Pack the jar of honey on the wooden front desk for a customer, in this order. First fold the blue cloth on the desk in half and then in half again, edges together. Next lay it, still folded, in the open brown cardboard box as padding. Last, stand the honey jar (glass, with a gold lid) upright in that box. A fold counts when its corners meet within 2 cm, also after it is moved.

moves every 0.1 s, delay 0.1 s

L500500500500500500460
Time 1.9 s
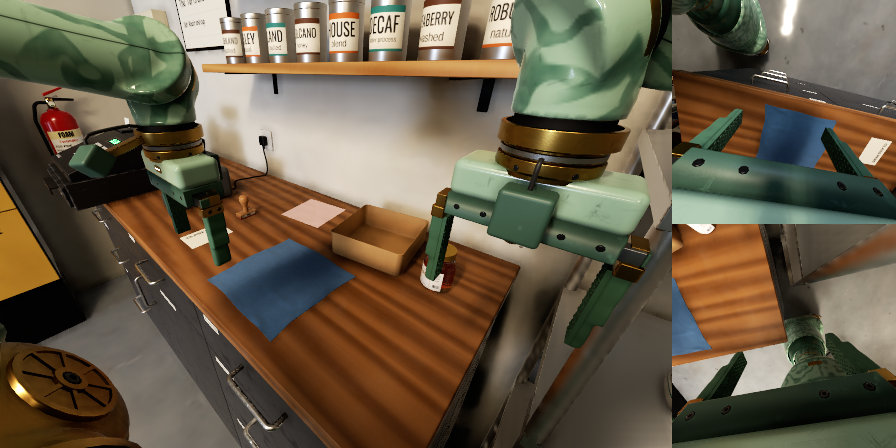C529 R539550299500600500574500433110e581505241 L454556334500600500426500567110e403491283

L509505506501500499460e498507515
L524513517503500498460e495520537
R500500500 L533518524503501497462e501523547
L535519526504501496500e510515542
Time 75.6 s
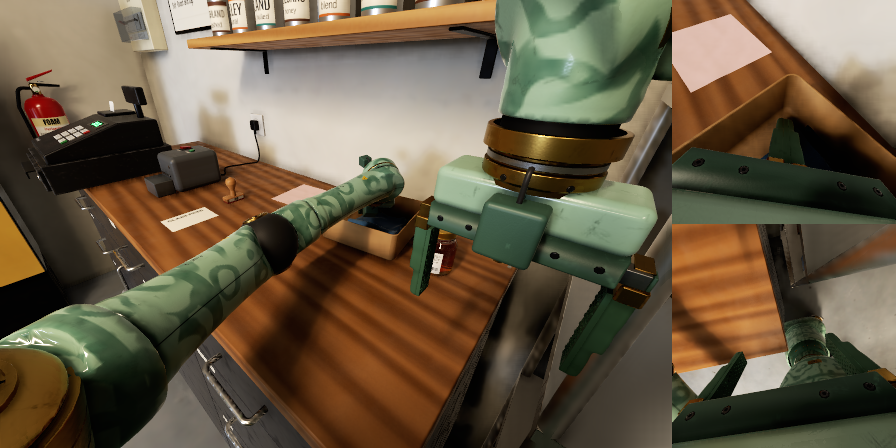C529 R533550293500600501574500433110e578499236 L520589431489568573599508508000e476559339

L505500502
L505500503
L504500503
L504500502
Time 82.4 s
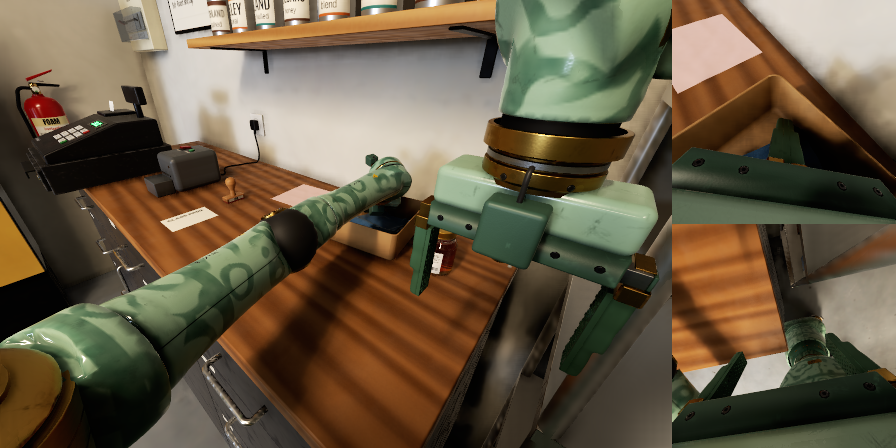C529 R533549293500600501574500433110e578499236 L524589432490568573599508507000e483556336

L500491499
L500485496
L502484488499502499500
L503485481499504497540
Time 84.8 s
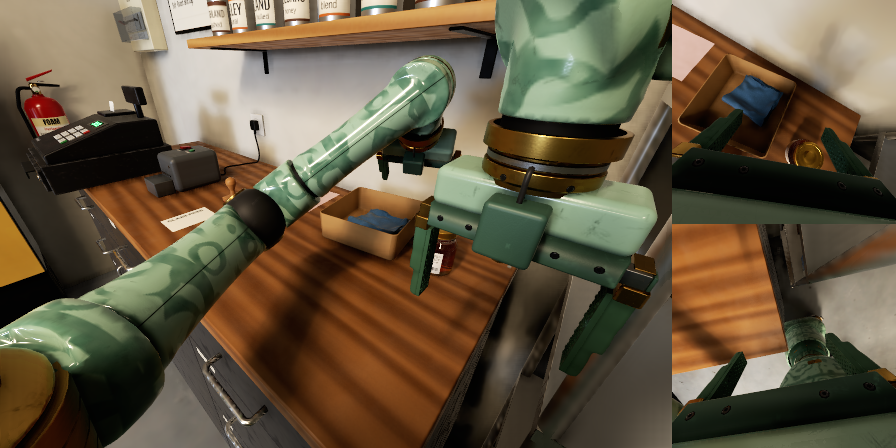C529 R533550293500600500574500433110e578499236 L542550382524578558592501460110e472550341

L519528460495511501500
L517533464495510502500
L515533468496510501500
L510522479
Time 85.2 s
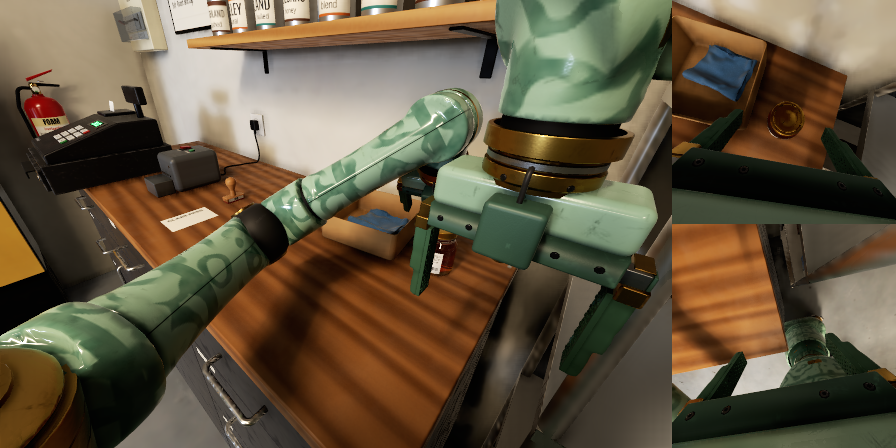C529 R533550293500600500574500433110e578499236 L551562365531582549584501446110e473555340

L503508491499502500500
L501502497
hold
hold
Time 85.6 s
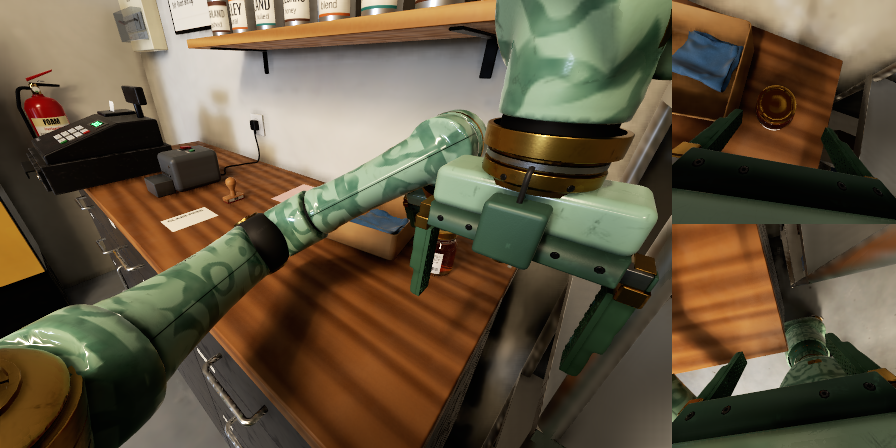C529 R533549293500600501574500433110e578499236 L553567361533582547582500443110e473559339

hold
L498511508500500500480
L498523517
L503530520
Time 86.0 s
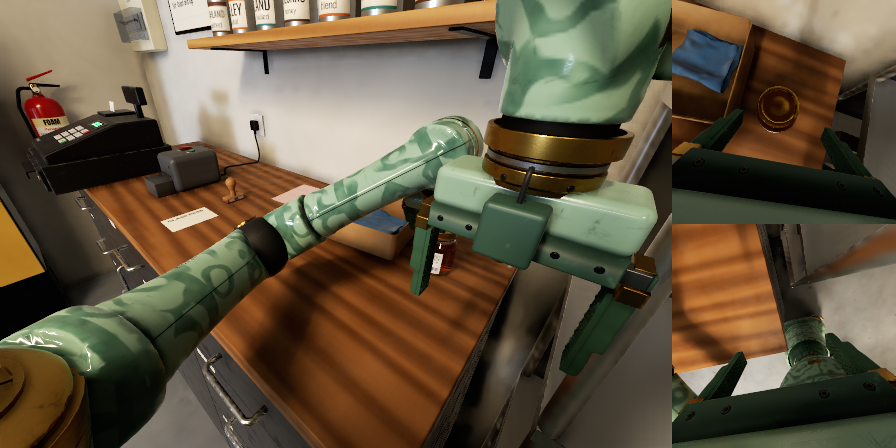C529 R533549293500600501574500433110e578499236 L552570364533582546582500443094e473561339

L508530519
L510526514
L508519510
L504510505
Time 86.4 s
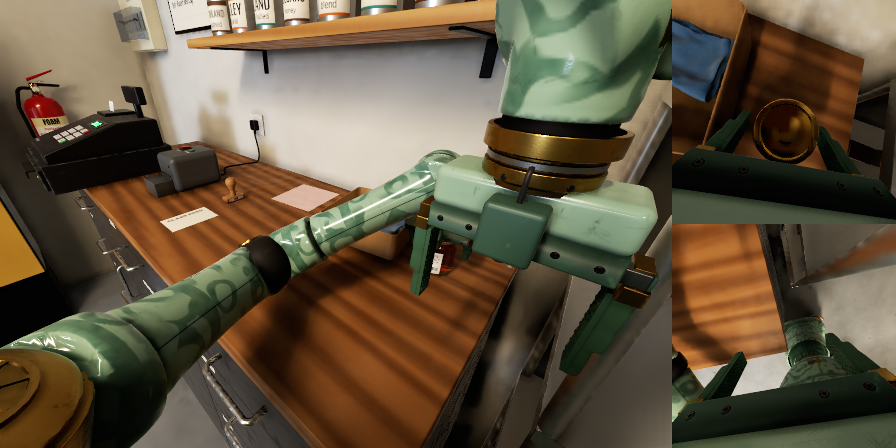C529 R533549293500600501574500433110e578499236 L556582372532583546582500443090e473568337

L501503501
L500499499500500500500
L499499499500500500460
L500499500500500500460
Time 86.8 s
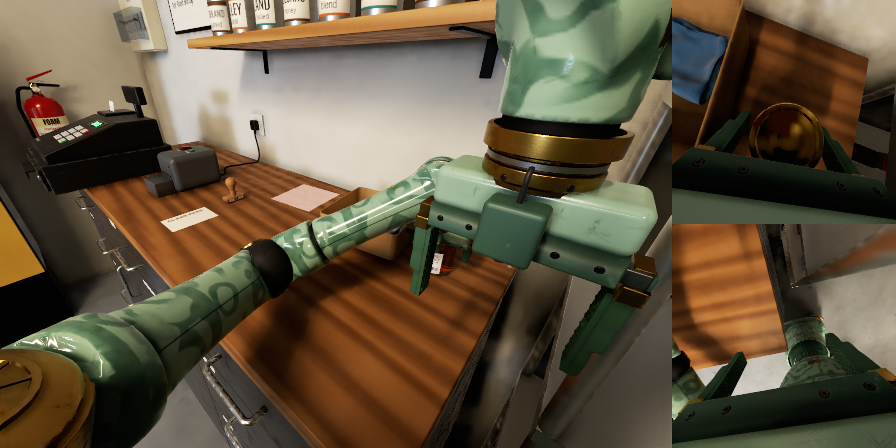C529 R533549293500600501574500433110e578499236 L556584373532583546582500443088e474569337

L500499500500500500460
L500499499500500500490
L500499499500500500490
L500499499500500500490
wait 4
L500492499
L500483499
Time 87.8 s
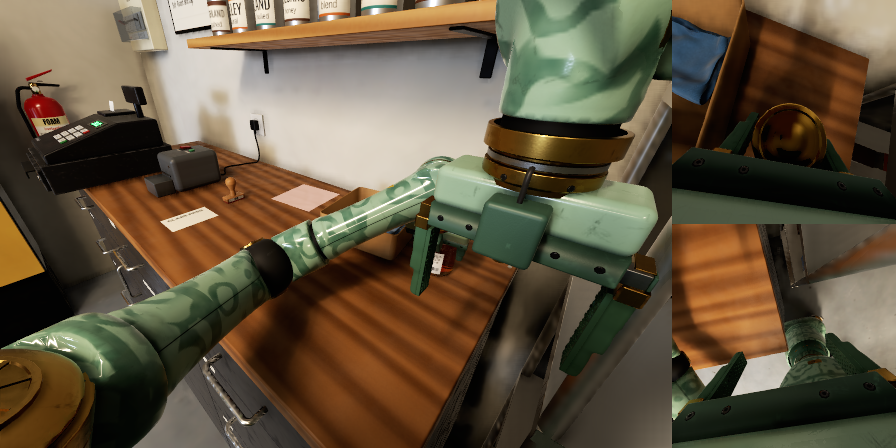C529 R533550293500600500574500433110e578499236 L556584373532583546582500443070e474569337

L500471499
L499462499
L499458500
L498461502
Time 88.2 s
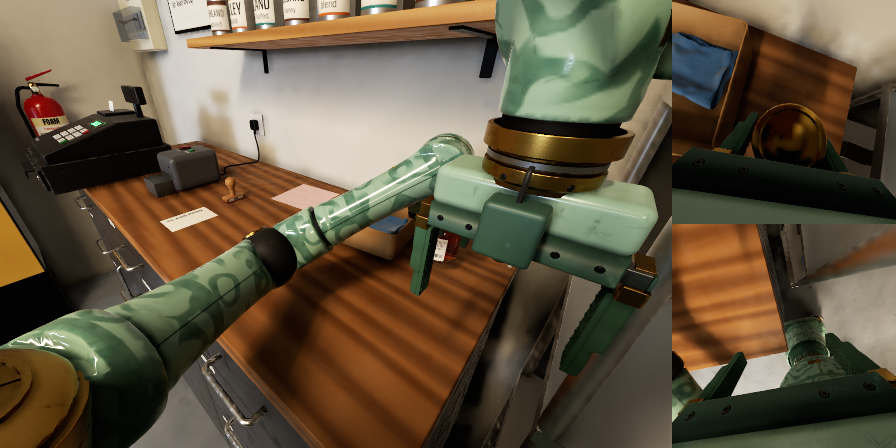C529 R533549293500600500574500433110e578499236 L556574372532583546582500443070e476563337

L493467512
L487473524
L482484534500501500500
L479493539
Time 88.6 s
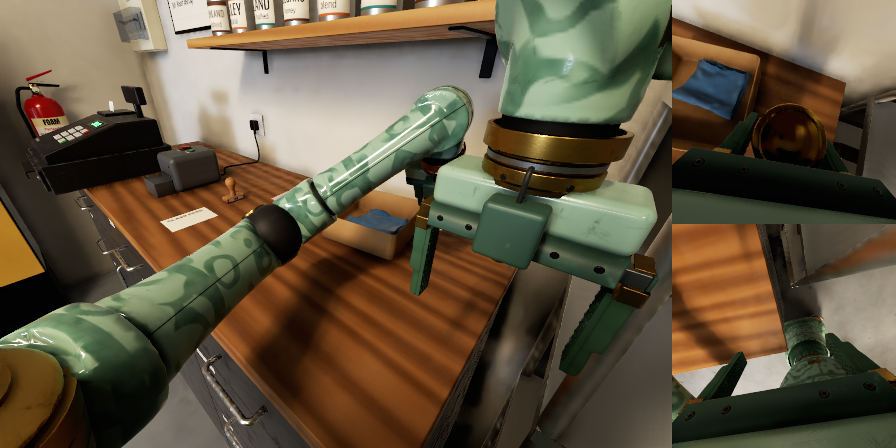C529 R533550293500600501574500433110e578499236 L553560378532583546582500443070e477554339

L478497541501501500500
L478497541
L478498541501501499500
L478501540
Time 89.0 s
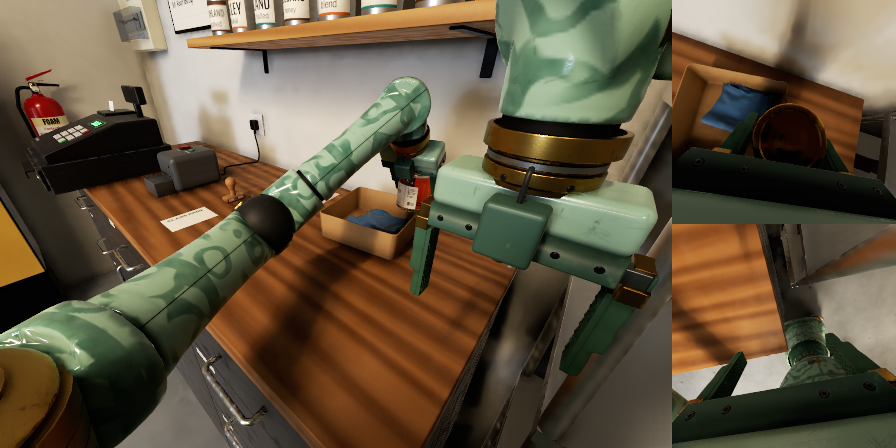C529 R533550293500600500574500433110e578499236 L545559396533583545581500441070e474552340

L481509535
L485517527501500500500
L488524522
L490527518
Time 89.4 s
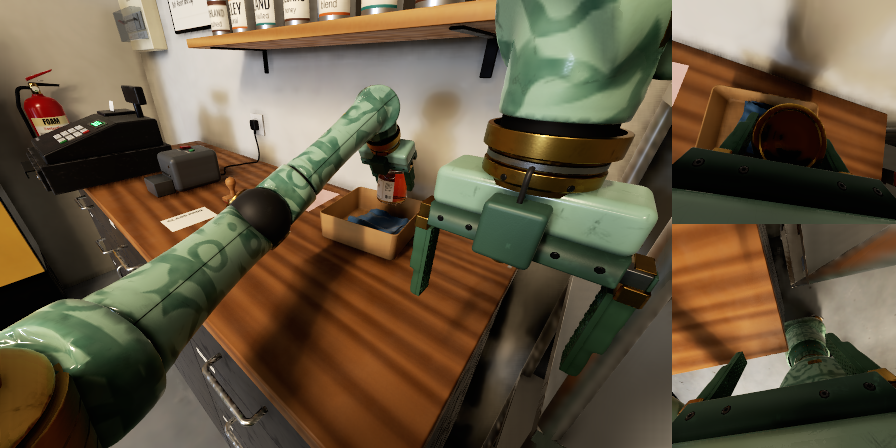C529 R533550293500600501574500433110e578499236 L537563412534583545580499441070e473550340

L493527511
L496526505
L498521501
L499515499
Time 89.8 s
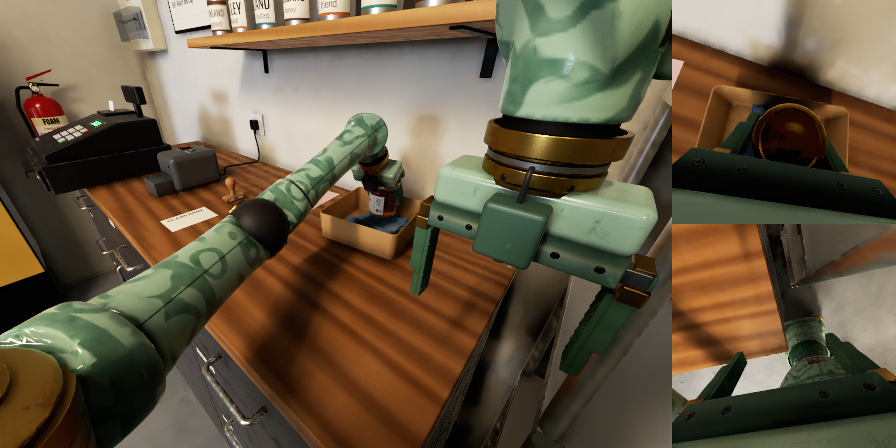C529 R533550293500600500574500433110e578499236 L534576418534582545581500441070e472554340

L499510498
L499506498
L500502498
hold
